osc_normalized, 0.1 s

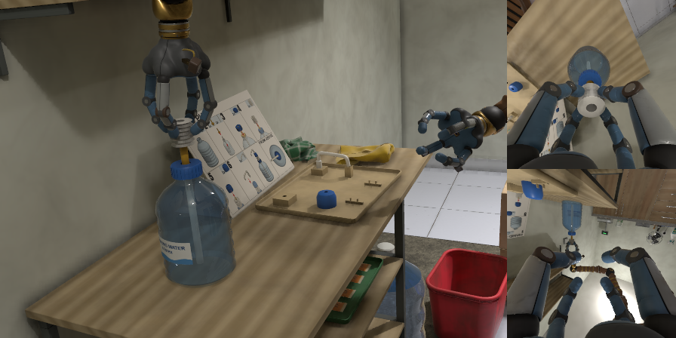R 323 -59 165, 28 96 3, -76 20 62, 60, tips 0 -40 179, 40 0 179, 0 39 179, -40 0 179. L 661 501 340, 10 1 -100, -25 97 -2, 42, tips 0 30 178, 31 0 178, 0 -32 178, -31 0 178. Camera -125 1329 615, 56 -76 -32, -82 -56 -10

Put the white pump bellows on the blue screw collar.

[0.000, 0.000, 0.000, 0.000, 0.000, 0.000, 0.39, 0.000, 0.000, 0.000, 0.000, 0.000, 0.000, 0.000, 0.000, 0.000, 0.000, 0.000, 0.000, -0.001, -0.004, -0.034, 0.000, 0.000, 0.000, 0.72, 0.000, 0.000, 0.000, 0.000, 0.000, 0.000, 0.008, 0.000, -0.006, -0.001, -0.006, 0.001]
